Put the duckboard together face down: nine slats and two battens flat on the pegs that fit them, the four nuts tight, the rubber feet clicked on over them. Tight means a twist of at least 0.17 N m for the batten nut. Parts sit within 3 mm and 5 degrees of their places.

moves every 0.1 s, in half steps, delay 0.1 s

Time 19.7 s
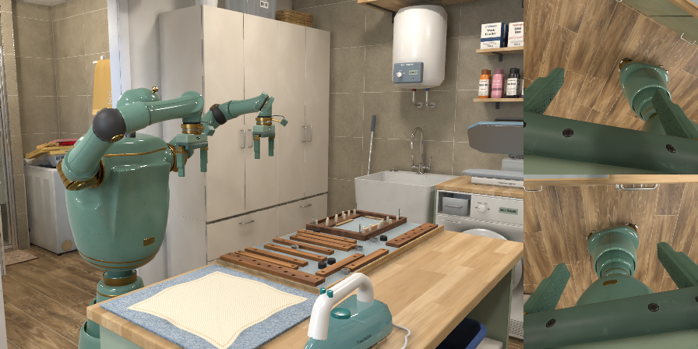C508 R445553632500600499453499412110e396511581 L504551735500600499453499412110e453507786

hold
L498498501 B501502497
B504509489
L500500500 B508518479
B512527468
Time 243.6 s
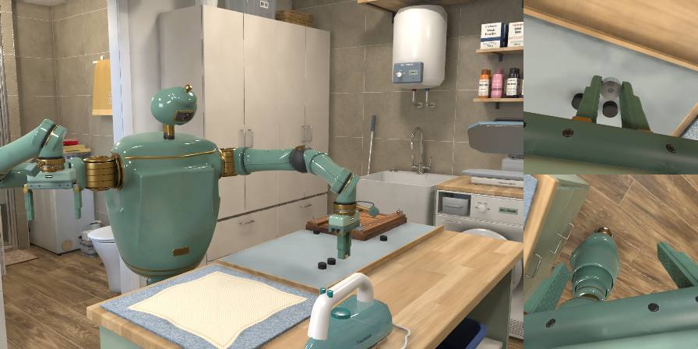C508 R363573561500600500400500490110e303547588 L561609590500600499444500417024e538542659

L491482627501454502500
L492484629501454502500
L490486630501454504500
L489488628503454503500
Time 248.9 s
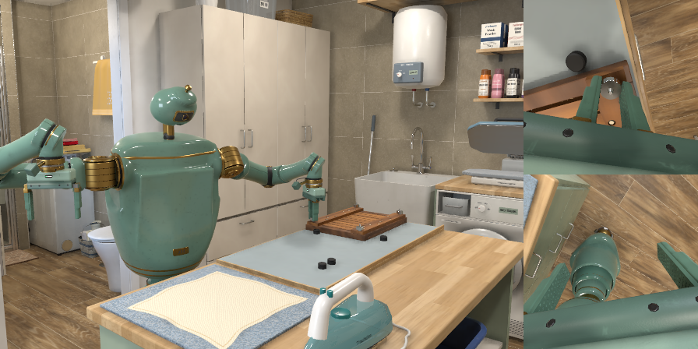C508 R362573561500600500400500490110e303547588 L552609705500600500468500595024e509575759

L501502502500620500500e498500501
L501502502500622500500
L501502502500622500500e498502501
L501502502500620500500e498502501
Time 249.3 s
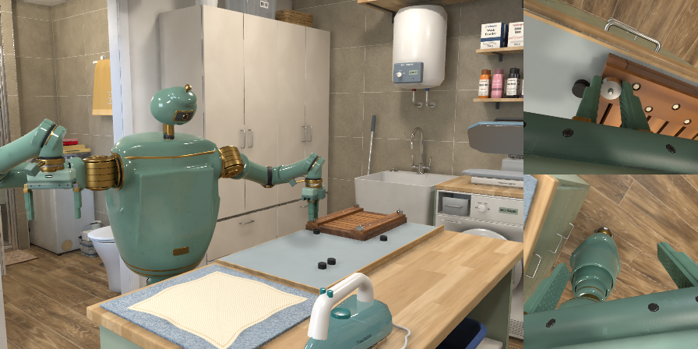C508 R362573561500600500400500491110e303547588 L552609705500600500562500578024e508575759

L501502502500620500500
L500502500500618500500
L500502500500596500500e499526490
L500502500500568500500
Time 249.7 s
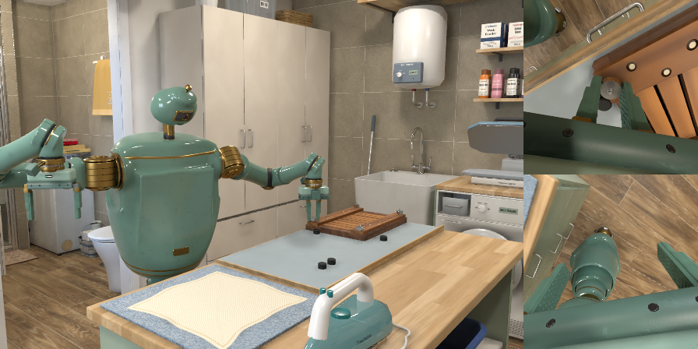C508 R363573561500600500400500491110e303547588 L552609705501600500600499504024e508577759

L500502500500538500500
hold
hold
hold
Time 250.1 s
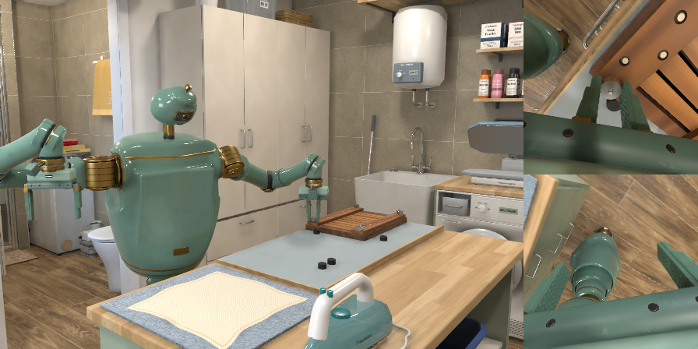C508 R362573561500600500400500490110e303547588 L552609705501600500598499481024e508579757

L500502500500500500515
L500502500500500500509
hold
L500500500500498500500
L500498500500492500500
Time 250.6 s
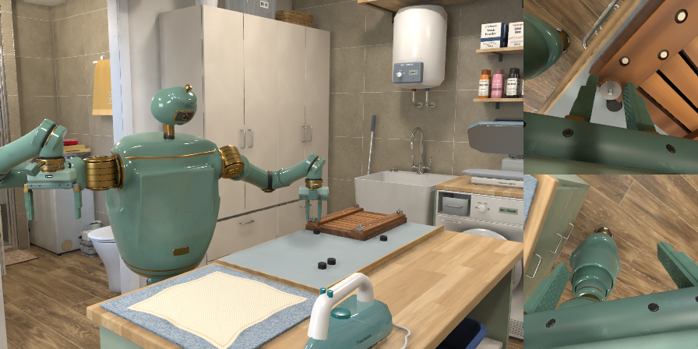C508 R363573561500600500400500491110e303547588 L552609705500600500598500480033e508579757

L500496500500480500500
L500496500500452500500e501490504
L498498501500414500500
L498500501500388500500e500468513
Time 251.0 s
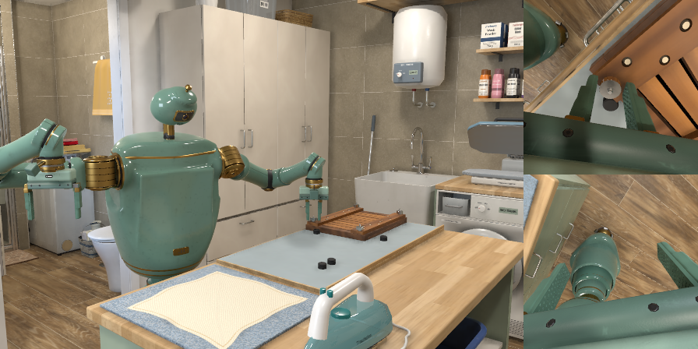C508 R363573561500600500400500491110e303547588 L552609705500600500600500498033e509578758

L500500500500380500500
L500500500500380500500e501466510
L500498500500380500500
L500498500500380500500e501470508
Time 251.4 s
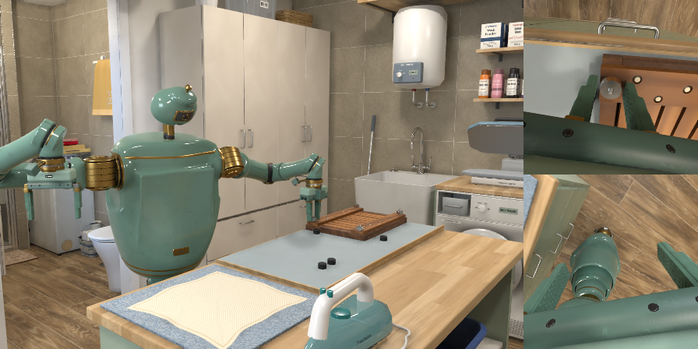C508 R363573561500600500400500491110e303547588 L552609705500600500568500574033e509570761

L498500501500380500500
L500500500500380500500e500472506
L500498500500380500500e503474503
L500498500500380500500
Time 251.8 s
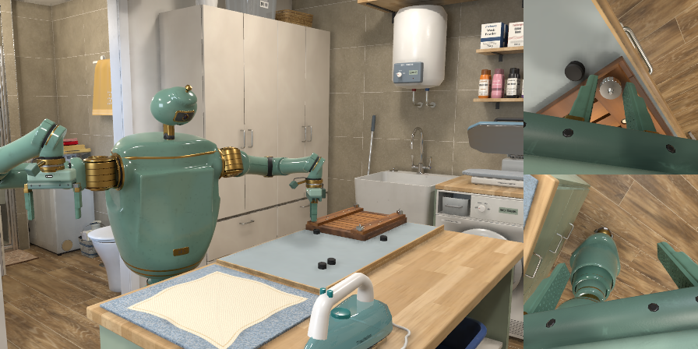C508 R363573561500600500400500490110e303547588 L552609704500600500486500599033e509563762

L500500500502380499500e501474504
L500500500500380500500
L500500500500380500500e501474502
L499500503500380500500
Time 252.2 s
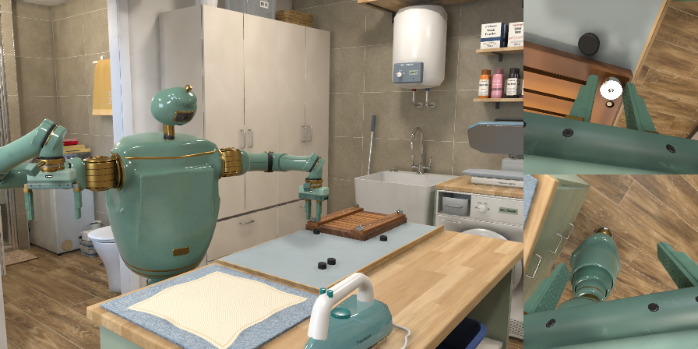C508 R363573561500600500400500490110e303547588 L552609704500600500421500561033e509558763

L500500500500380500500e501472502
L500500500500380500500e502478499
L500498500500378500500
L498498501501378502500e502476499
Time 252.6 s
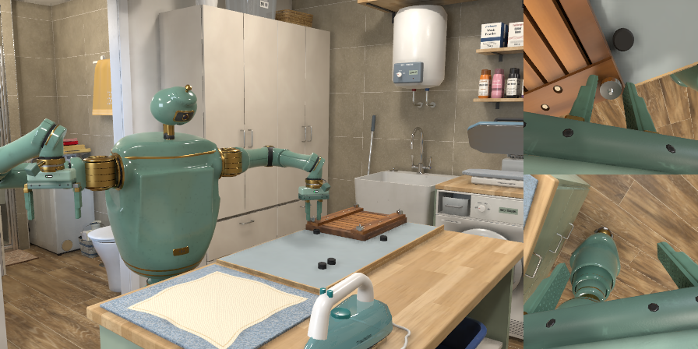C508 R363573561500600500400500491110e303547588 L552609704500600500406500467033e509552763

L500498500500380500500
L500500500500380500500e500478500
L498500501500380500500
L500500500500400500500e501482497
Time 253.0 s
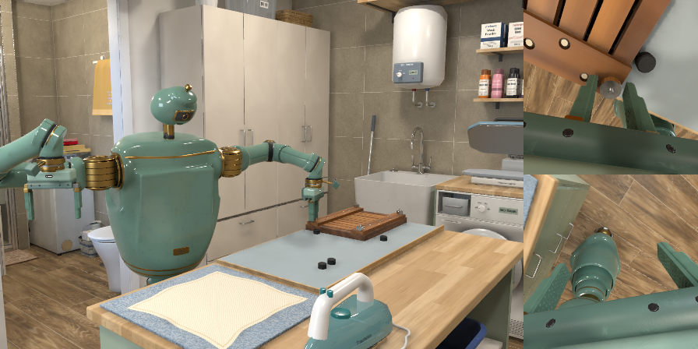C508 R363573561500600500400500491110e303547588 L552609704500600500467500406033e510546763

L500500500500436500500
L500500500498468501467
L501498502498488501500
L500498500
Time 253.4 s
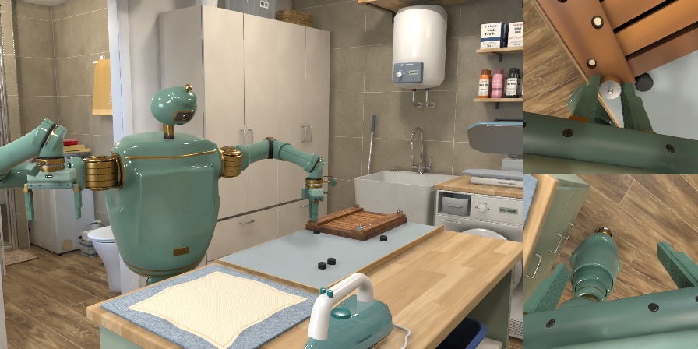C508 R363573561500600500400500491110e303547588 L552609704500600500518500402023e510543762

hold
L500500500499518498500
L500500500499550498500e497514503
L500500500500582500500
